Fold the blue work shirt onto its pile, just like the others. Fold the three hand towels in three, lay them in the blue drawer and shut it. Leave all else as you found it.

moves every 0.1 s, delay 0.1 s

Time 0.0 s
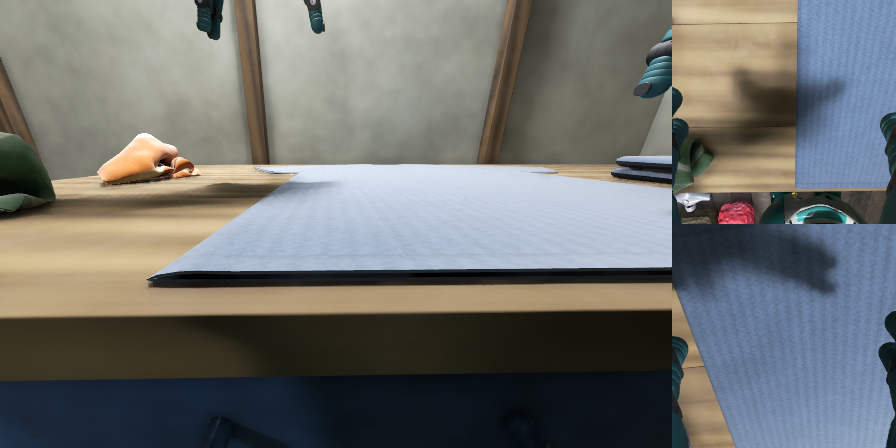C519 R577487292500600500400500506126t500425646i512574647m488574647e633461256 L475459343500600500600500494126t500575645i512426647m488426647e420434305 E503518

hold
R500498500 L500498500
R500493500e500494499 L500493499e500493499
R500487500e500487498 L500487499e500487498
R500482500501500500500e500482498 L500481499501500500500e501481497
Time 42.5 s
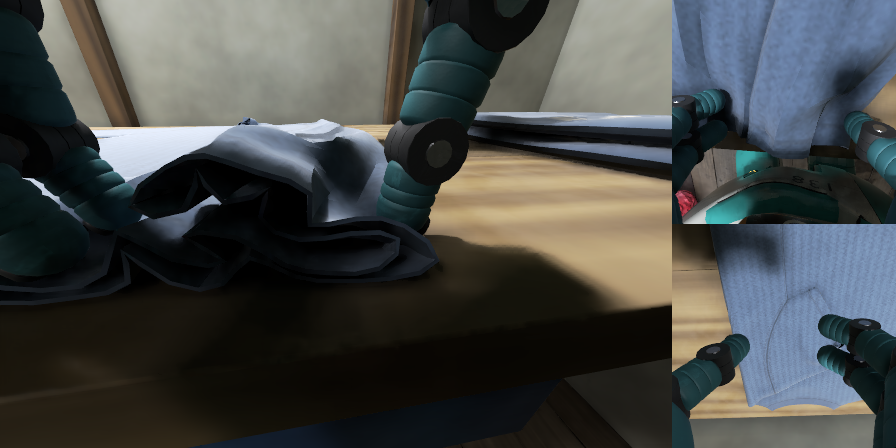C527 R480460349498600509401500484045t500468646i512530647m488530647e549426324 L493505265496600499599504515079t500549646i512454647m488453647e424428280 E478527

L500502500t500478497
L500502500t500486498i500513499m500513499
L500502500i500509500m500509500
L500503500t500499501i500506500m500505500
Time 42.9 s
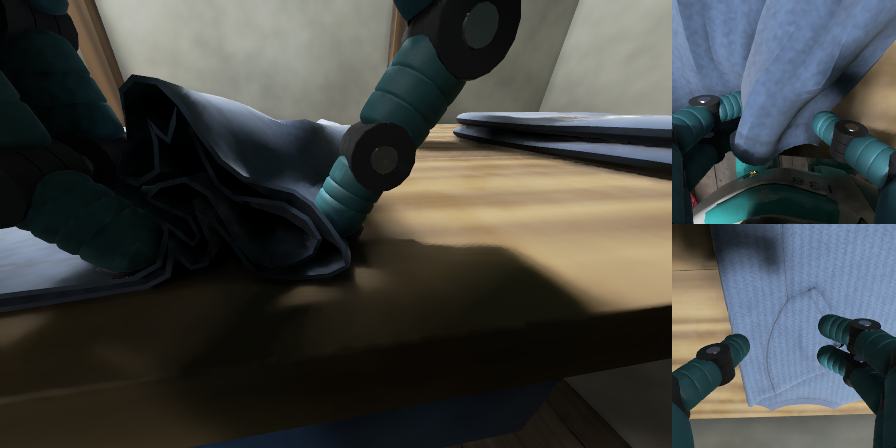C527 R480460349498600509401500484045t500468646i512530647m488530647e549426324 L493506266496600499599505515037t500526643i512473645m488472645e425428280 E478527

hold
L499503499i500501501m500501501
Lt500502502
L499502500m500500501
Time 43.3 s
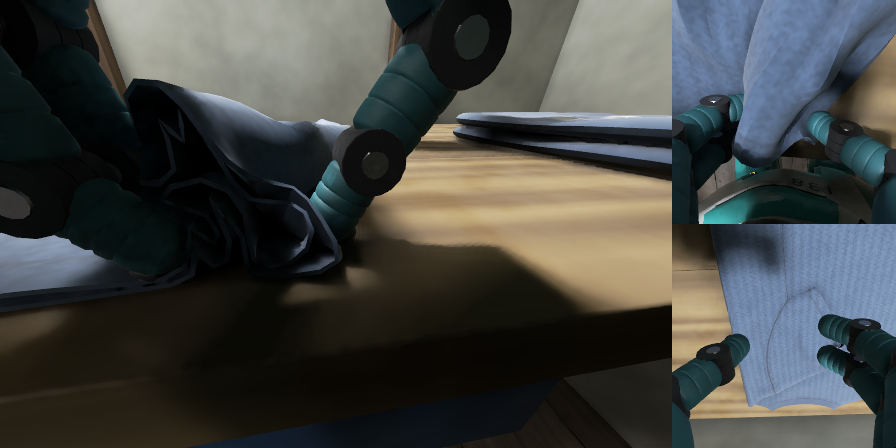C527 R480460349498600509401500484045t500468646i512530647m488530647e549426324 L493506266496600499599504515031t500524643i512478645m488476645e425428280 E478527

hold
hold
Lm500501500
L500503500500500501500
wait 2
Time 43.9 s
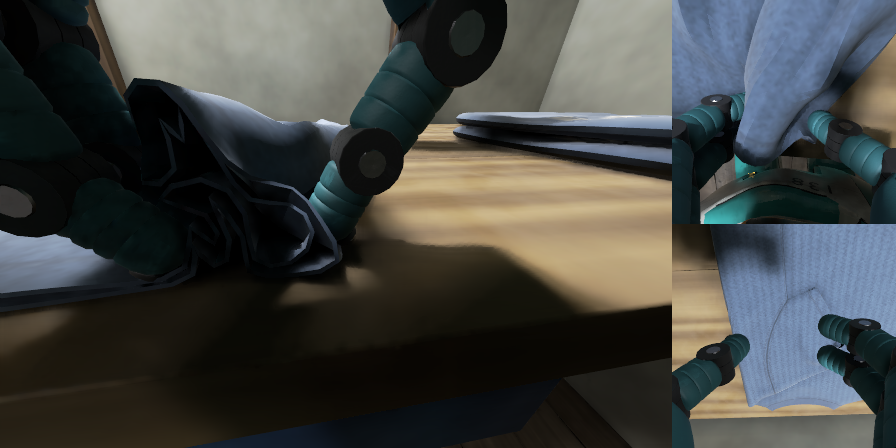C527 R480460349498600509401500484045t500468646i512530647m488530647e549426324 L493506266496600499599504515030t500525644i512478646m488477646e424428280 E478527

hold
L502503500t500506501i500496501m500496501
L505503500t500503501i500497500m500498500
L507503501t500512501i500488500m500489500
L507503501t500507501i500496500m500497500
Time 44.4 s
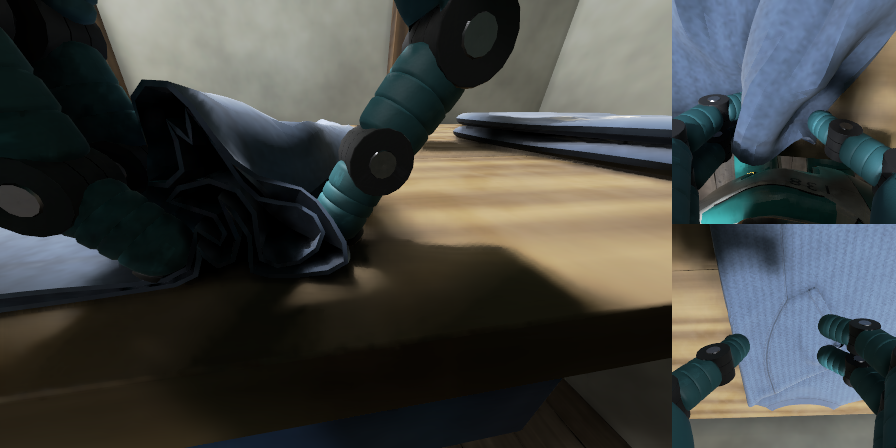C527 R480460349498600509401500484045t500468646i512530647m488530647e549426324 L494506266496600499599504515033t500525644i512475647m488474647e426428280 E478527

L506503501t500514501i500489500m500490500
L505503501t500510501i500494500m500495500
L505503501t500519501i500486500m500486500
Lt500514502i500492500m500493500
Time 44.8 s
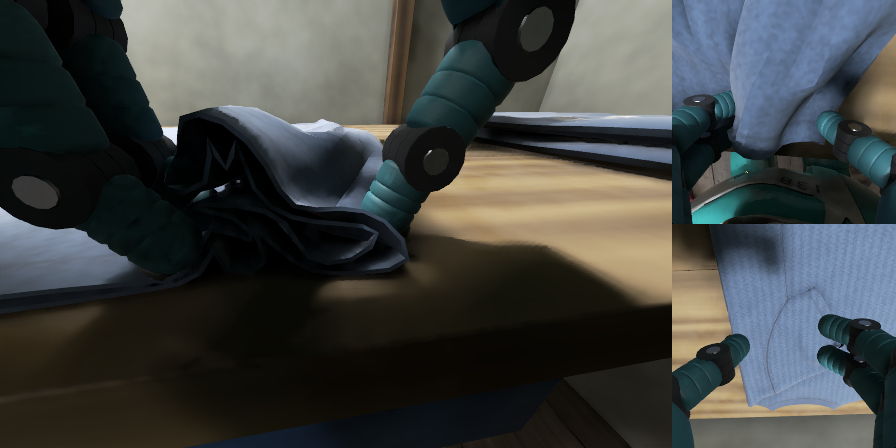C527 R480460349498600509401500484045t500468646i512530647m488530647e549426324 L496506266496600499599504515049t500532644i512466646m488466646e428428281 E478527

L503503500t500521501i500489500m500486500
L503504500i500498500m500494500
L503504501t500523498i500492500m500491500
L503504501t500519498i500496500m500497500
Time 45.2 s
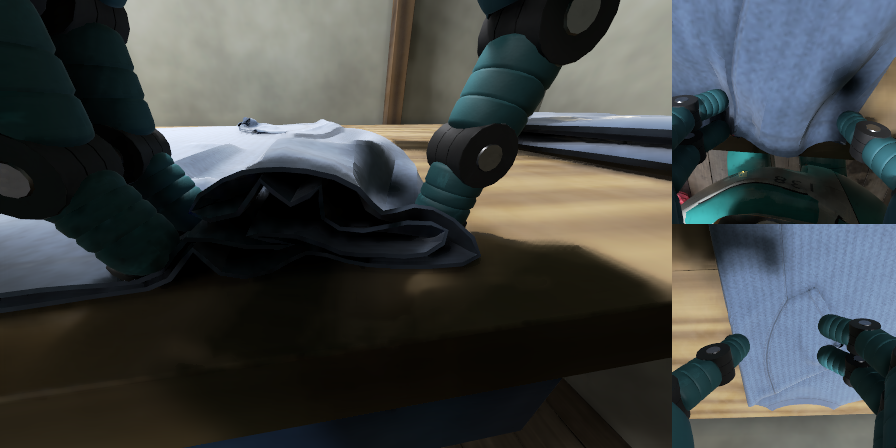C527 R480460349498600509401500484045t500468646i512530647m488530647e549426324 L498506266496600500599504515076t500547645i512455647m488454647e429428281 E478527

L503504501499500502500t500523497i500488500m500490500
Lt500515498i500496500m500497500
L502503500500500502500t500514498i500490500m500488500
L503503500t500506499i500497500m500496500
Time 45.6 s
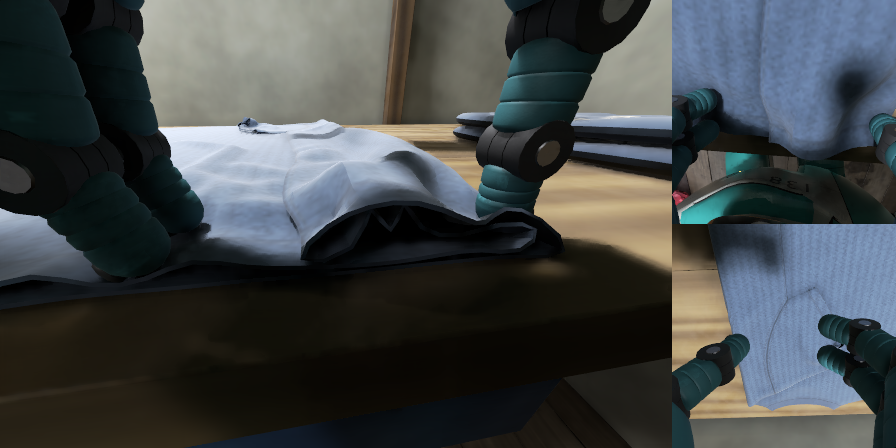C527 R480460349498600509401500484045t500468646i512530647m488530647e549426324 L499506266496600499599504515106t500569643i512447647m488447647e430429282 E478527

L503503500t500507498i500487499m500488499
L503502501t500501500i500492499m500494499
L503502501499500502500t500505500i500484499m500485499
L503502500t500498502i500497500m500494500
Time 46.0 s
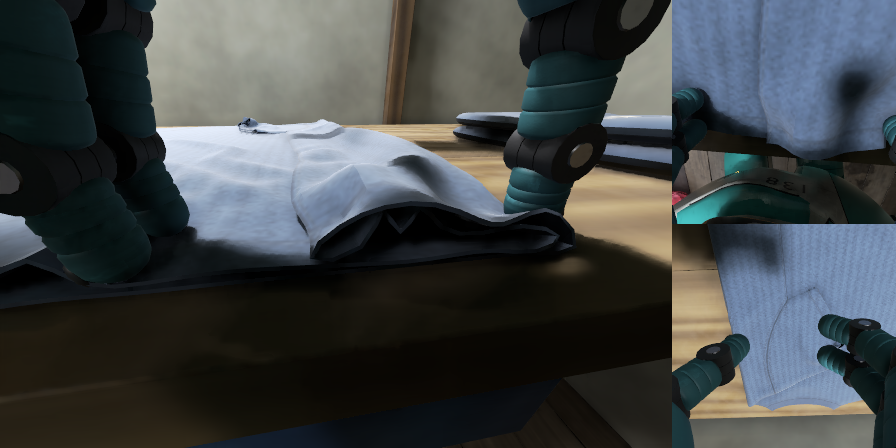C527 R480460349498600509401500484045t500468646i512530647m488530647e549426324 L500506267496600499599504515121t500576642i512438646m488437647e432429282 E478527

L502503500t500501501i500494500m500493500
L502503501500501502500t500498502m500499500
L502503500t500497502
L501503500t500496503m500501500
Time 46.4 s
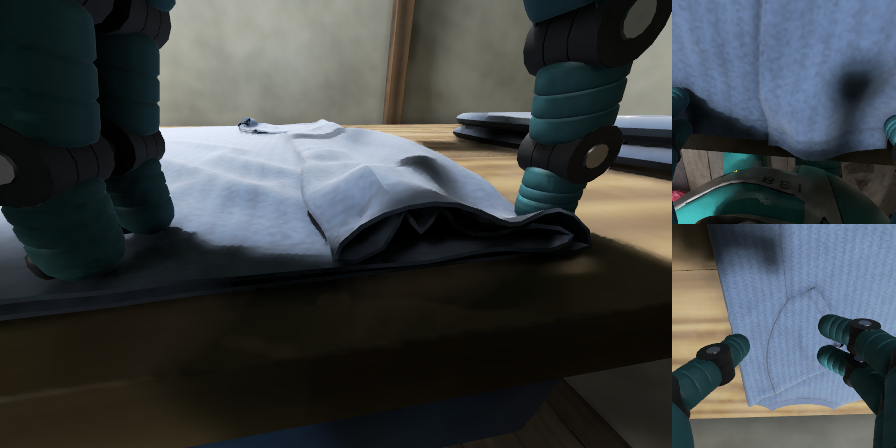C527 R480460349498600509401500484045t500468646i512530647m488530647e549426324 L501506267495600499599505515126t500576643i512429646m488428646e433429282 E478527

Lt500495503
hold
Lt500495502
Lt500495502
L500499500500500500500t500495502
